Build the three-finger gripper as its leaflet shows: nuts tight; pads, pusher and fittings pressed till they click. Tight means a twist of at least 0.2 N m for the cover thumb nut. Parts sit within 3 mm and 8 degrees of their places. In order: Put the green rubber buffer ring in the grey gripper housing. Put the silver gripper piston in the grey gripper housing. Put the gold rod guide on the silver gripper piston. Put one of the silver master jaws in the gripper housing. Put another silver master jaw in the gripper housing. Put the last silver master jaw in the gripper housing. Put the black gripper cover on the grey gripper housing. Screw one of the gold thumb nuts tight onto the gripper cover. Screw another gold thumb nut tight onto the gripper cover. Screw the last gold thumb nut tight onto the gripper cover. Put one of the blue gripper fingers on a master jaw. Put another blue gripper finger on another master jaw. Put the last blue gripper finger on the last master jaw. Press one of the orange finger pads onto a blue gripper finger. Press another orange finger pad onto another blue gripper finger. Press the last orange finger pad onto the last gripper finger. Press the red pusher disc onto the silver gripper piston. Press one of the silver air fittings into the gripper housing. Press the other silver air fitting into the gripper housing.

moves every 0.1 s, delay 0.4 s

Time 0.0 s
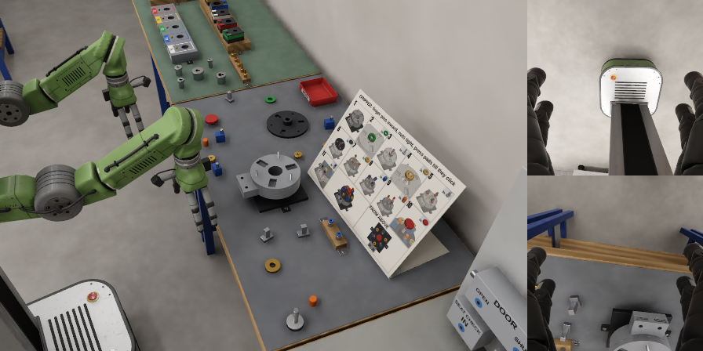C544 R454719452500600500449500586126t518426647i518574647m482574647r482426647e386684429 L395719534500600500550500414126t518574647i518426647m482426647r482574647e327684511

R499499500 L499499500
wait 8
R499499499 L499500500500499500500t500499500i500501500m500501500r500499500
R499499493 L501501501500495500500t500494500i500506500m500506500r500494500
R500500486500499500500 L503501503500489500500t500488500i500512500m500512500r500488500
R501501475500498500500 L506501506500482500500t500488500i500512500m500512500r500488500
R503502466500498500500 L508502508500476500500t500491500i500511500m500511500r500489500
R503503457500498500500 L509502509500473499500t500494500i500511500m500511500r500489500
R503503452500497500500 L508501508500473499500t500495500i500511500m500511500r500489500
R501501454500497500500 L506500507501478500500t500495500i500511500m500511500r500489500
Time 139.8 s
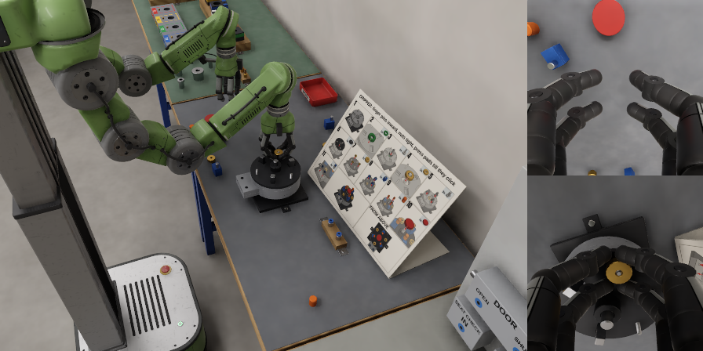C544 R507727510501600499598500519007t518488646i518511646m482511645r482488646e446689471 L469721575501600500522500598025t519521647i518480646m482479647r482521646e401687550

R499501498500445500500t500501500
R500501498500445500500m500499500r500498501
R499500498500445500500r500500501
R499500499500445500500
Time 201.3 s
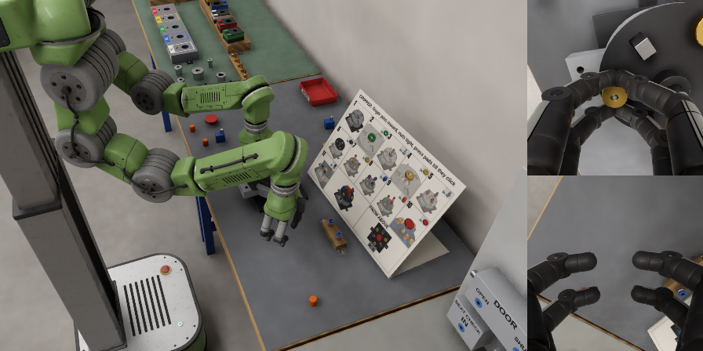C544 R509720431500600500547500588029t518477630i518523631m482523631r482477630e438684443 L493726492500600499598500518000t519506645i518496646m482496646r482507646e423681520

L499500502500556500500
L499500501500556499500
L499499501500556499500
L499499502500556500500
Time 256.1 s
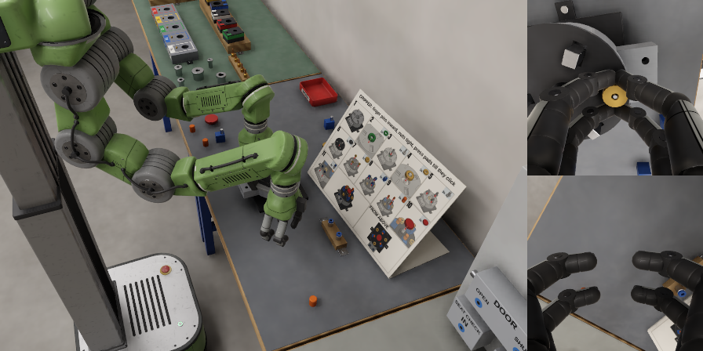C544 R509720431500600500547500588029t518477630i518523631m482523631r482477630e438684443 L493726492500600500401500487000t519505646i518494646m482494646r482505646e424685520

L499499501500555500500
L498499501500555500500
L498499501500556500500
L498499501500556500500
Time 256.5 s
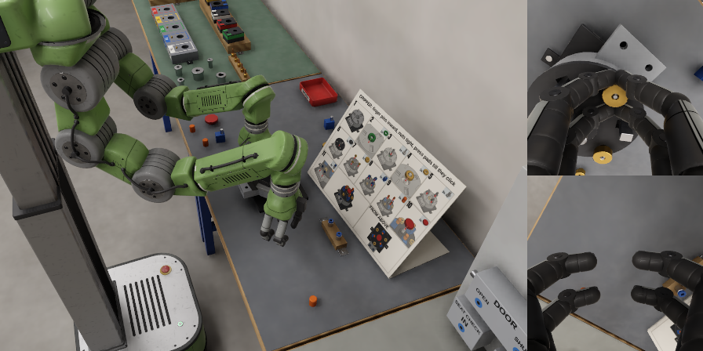C544 R509720431500600500547500588029t518477630i518523631m482523631r482477630e438684443 L493726492500600500420500560000t519505646i518494646m482494646r482505646e424684520

L499499501500555500500
L499499501500555500500
L499499501500555500500
L499499501499555500500
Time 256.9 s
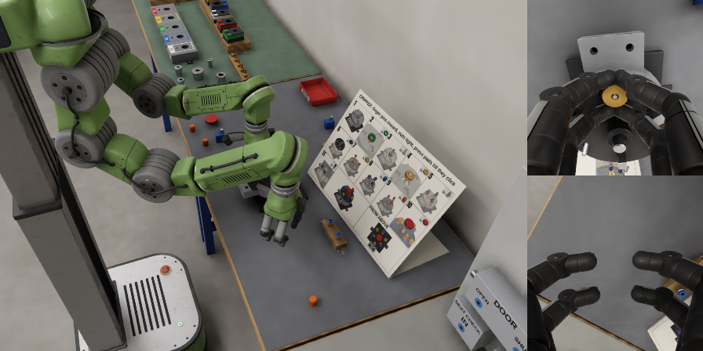C544 R509720431500600500547500588029t518477630i518523631m482523631r482477630e438684443 L493726492499600500487500599000t519505646i518494646m482494646r482505646e423683520

L499499501499555500500
L499499501500555499500
L499499501500556499500
L498499501500556500500
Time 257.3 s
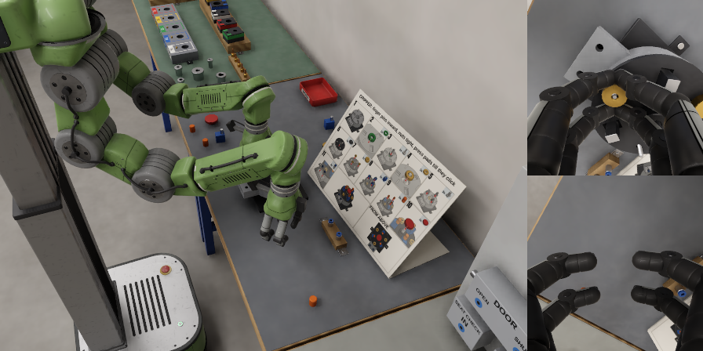C544 R509720431500600500547500588029t518477630i518523631m482523631r482477630e438684443 L493726492499600500553500585000t519505646i518494646m482494646r482505646e423682520

L499499501500555500500
L498500501500555500500
L498499501500555500500
L498499500500555500500
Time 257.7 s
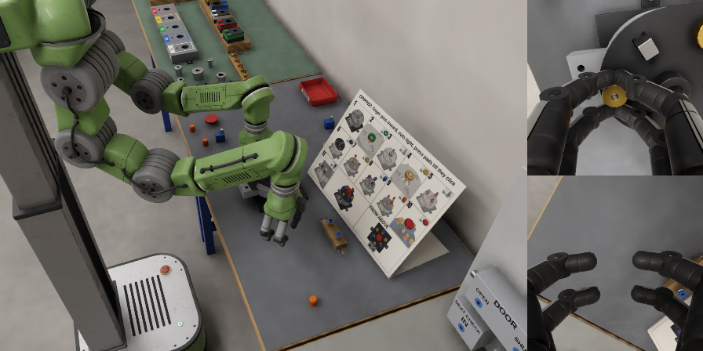C544 R509720431500600500547500588029t518477630i518523631m482523631r482477630e438684443 L492726491500600500599500512000t519505646i518494646m482494646r482505646e423680520

L498499500499555500500
L498499500499555500500
L499499501500555499500e500497500
L499499500500556499500
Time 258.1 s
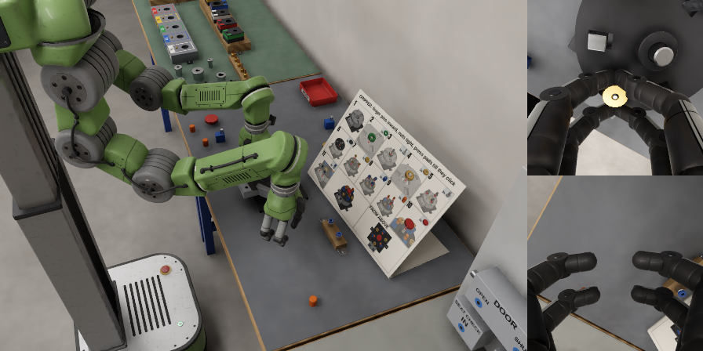C544 R509720431500600500547500588029t518477630i518523631m482523631r482477630e438684443 L492726492499600500584501446000t519505646i518494646m482494646r482505646e422678520

L499499500500556500500
L498499500500555500500
L498499501499553500500
L499499500499545500500
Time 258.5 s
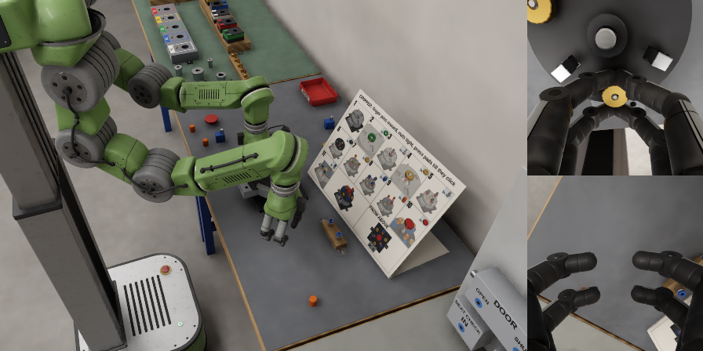C544 R509720431500600500547500588029t518477630i518523631m482523631r482477630e438684443 L492727492500600500511500401000t519505646i518494646m482494646r482505646e422676521

L499499500500534500500
L499499500500519500500
L499499501t499490495i500515492m500515493r500484492
Lt499492497i500513494m500512495r500487494
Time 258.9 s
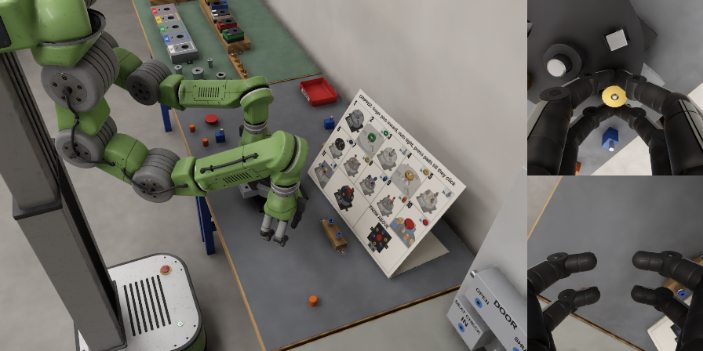C544 R509720431500600500547500588029t518477630i518523631m482523631r482477630e438684443 L492727492500600500445500416000t519505646i518494646m482494646r482505646e421673521

Lt499492496m500512494r500486493
L499499501500498500500m500512494r500486493
L499499500500491500500t500496497i500508496m500507496r500492495
L499500500500482499500t500505500i500498499m500497499r500503499
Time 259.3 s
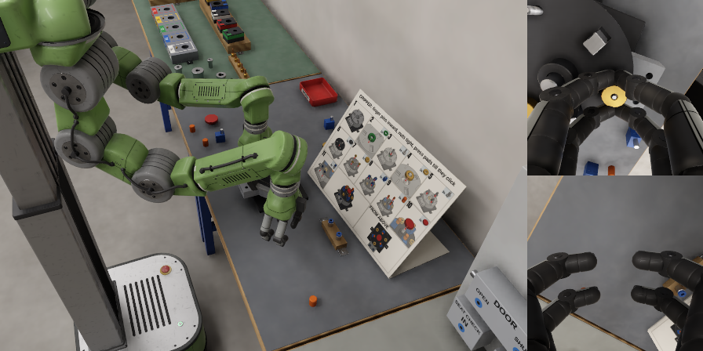C544 R509720431500600500547500588029t518477630i518523631m482523631r482477630e438684443 L492726492500600500422500438000t519504646i518494646m482495646r482505646e421672521

L499499500500469499500t500511500i500490500m500490500r500510500
L499499500500458500500t500510501i500489501m500490501r500511501
L499499500500452500500i500489501m500490501r500510501
L498500500500451500500i500495501r500505501
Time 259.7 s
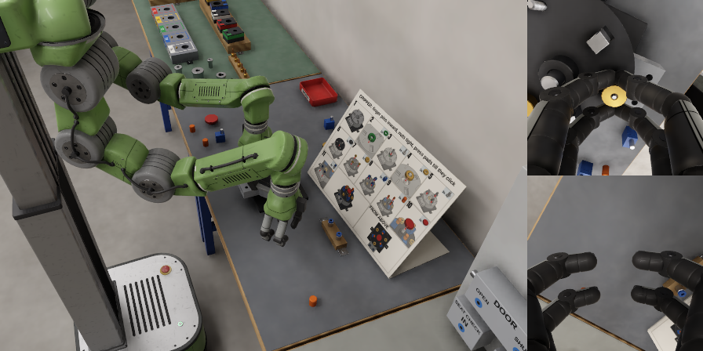C544 R509720431500600500547500588029t518477630i518523631m482523631r482477630e438684443 L492726492499600500427499431000t519506646i518494646m482494646r482506646e421672521

L498500500500451500500m500498500r500501500
L498499501500451500500
L499499501500451500500i500501500m500501500
L499499501500451500500
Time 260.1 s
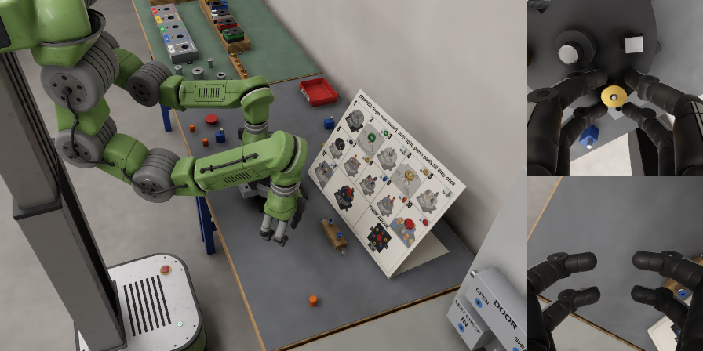C544 R509720431500600500547500588029t518477630i518523631m482523631r482477630e438684443 L492726492500600500470500404015t519516647i518485647m482485646r482515647e421674521

L499499501500452500500
L499499501500454500500
L499499501500462500500
L499499501500473500500
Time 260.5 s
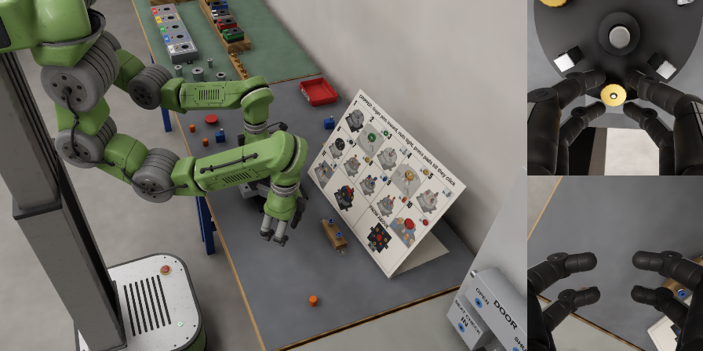C544 R509720431500600500547500588029t518477630i518523631m482523631r482477630e438684443 L492726491500600500547500412018t519516647i518483647m482483646r482517647e422677520

L498500501500486500500
L498500501500495500500
hold
L499499500
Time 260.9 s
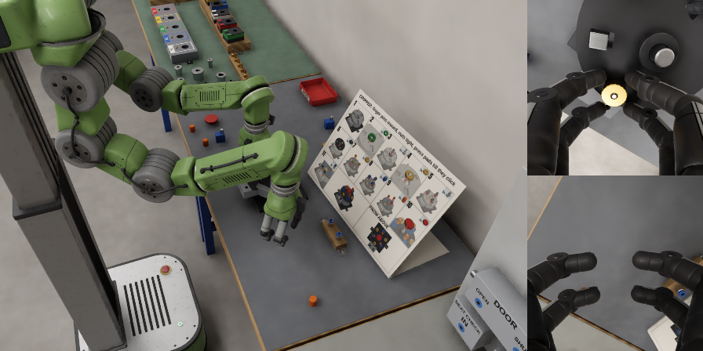C544 R509720431500600500547500588029t518477630i518523631m482523631r482477630e438684443 L492726491500600500589500454017t519517647i518483647m482483646r482517647e422678520

L499499500500499500500t500497500i500503500m500502500r500497500
L499499500500492500500t500494500i500506500m500504500r500495500
L498499501500484500500m500504500r500495500
L498499501500472500500t500494500i500506500m500504500r500494500
L499499501500462500500t500494500i500506500m500504501r500494500
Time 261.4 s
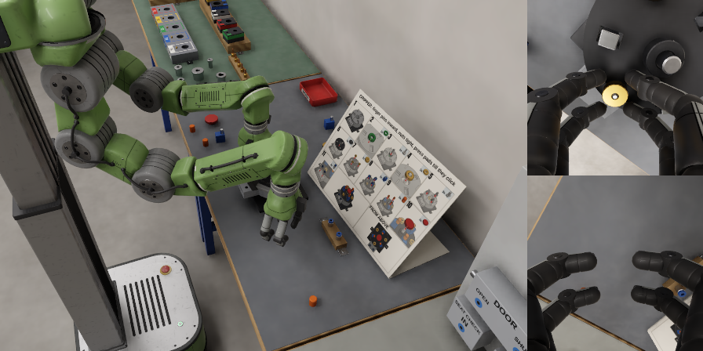C544 R509720431500600500547500588029t518477630i518523631m482523631r482477630e438684443 L492726491500600500592500461017t519517647i518483647m482483646r482517647e422679520

L499499501500457500500t500494500i500506500m500504501r500494500
L499499501500458500500i500501500m500505500r500494500
L499499500500464500500m500506499
L498499500500472500500t500495498i500507498m500506498r500495498
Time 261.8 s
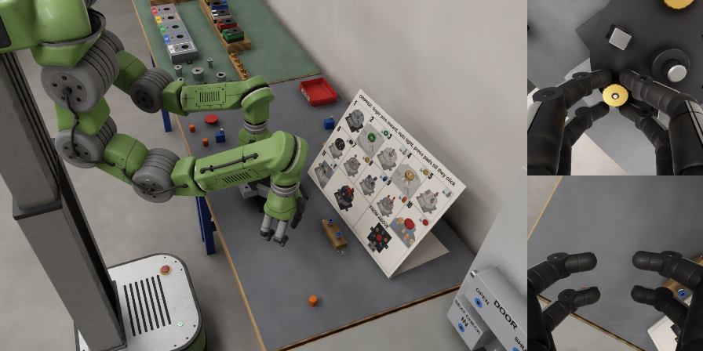C544 R509720431500600500547500588029t518477630i518523631m482523631r482477630e438684443 L492726491500600500599500483006t519510647i518489647m482487646r482512647e422679520

L498499500500481500500t500490495i500516493m500513494r500488494
L498499500500490500500t499488494i500518492m500515492r500486492
L498499501500506500500
L498499501500522500500m500514493
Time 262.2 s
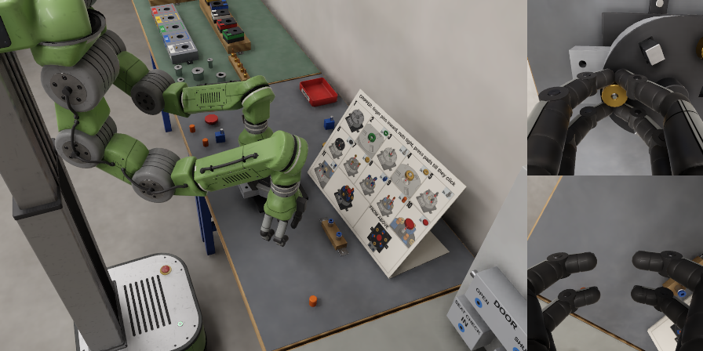C544 R509720431500600500547500588029t518477630i518523631m482523631r482477630e438684443 L493726492500600500594500535000t519506647i518492647m482491647r482506647e423681520

L498499501500536500500r500486493
L498499501500544500500m500513494
L498499501500548500500i500517492m500514494r500485493
L499499500500549499500t500487493i500519490m500516492r500483491
